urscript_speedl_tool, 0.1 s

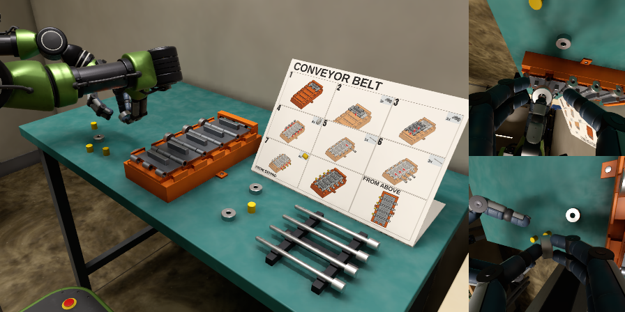R -278 401 924, -36 86 35, 66 51 -56, 9, tips 0 -13 144, 12 13 146, -12 13 146. L -310 406 958, 53 67 -53, 64 10 76, 43, tips 0 30 145, 12 -30 147, -12 -31 147. Base. Camera 1379, 0 50 87, 100 0 0

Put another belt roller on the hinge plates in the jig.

speedl(in_tool([0.012, 0.157, 0.005, -1.56, -0.08, 0.08]), a=5) # right
rq_move(255) # right
set_thumb([0.000, 0.000, 0.000]) # right
set_index([0.000, 0.000, 0.000]) # right
set_middle([0.000, 0.000, 0.000]) # right
speedl(in_tool([0.218, -0.006, -0.040, 0.12, 1.48, 0.46]), a=5) # left
rq_move(162) # left
set_thumb([0.000, 0.000, 0.000]) # left
set_index([0.000, 0.000, 0.000]) # left
set_middle([0.000, 0.015, 0.000]) # left
set_base([0.000, 0.000, 0.00])
